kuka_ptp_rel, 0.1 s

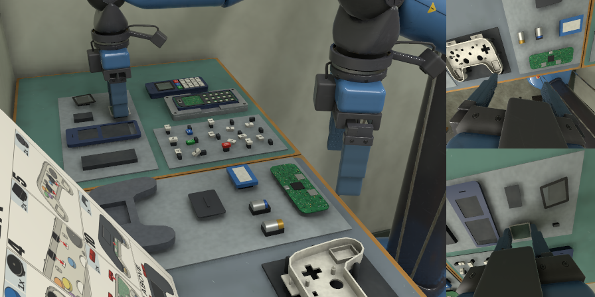R joints 19 23 69 0 -93 3, 547 -377 21, 0 0 -100, -37 -93 0, 41. L joints -14 13 100 0 -113 -31, 494 116 110, 0 0 -100, -71 -71 0, 94. Torso joints 777. Camera 959 420 448, -56 -65 -51, -76 65 1

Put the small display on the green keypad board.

R: PTP_REL {A1 -0.04, A2 -0.13, A3 0.83, A4 0.00, A5 -0.70, A6 0.03}
R: GRIP(38.8)
